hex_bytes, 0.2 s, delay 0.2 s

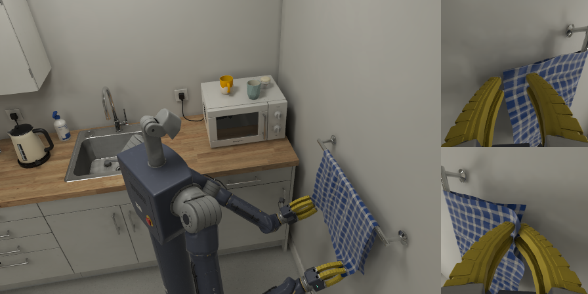R 433 1243 797, 90 -42 13, 41 91 7, 0. L 385 1255 1159, 89 -43 14, -42 -90 -6, 46. Camera 2176, -3 61 79, 100 5 0

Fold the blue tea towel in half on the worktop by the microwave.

7FF800800800800800FF47FC7E484E80080080095A
